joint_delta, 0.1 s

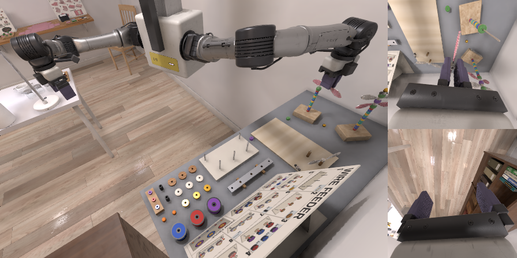R joints 95 21 -72 84 -88 110 -116, 559 -81 1087, 0 0 -100, 0 100 0, 94. L joints 123 50 68 95 70 84 91, -41 737 1039, 0 0 -100, -85 52 0, 12. Torso joints 329. Base. Camera 693 727 1450, -50 -48 -72, -61 79 -10

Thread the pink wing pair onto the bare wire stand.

L514528449500504528553497 B500500500
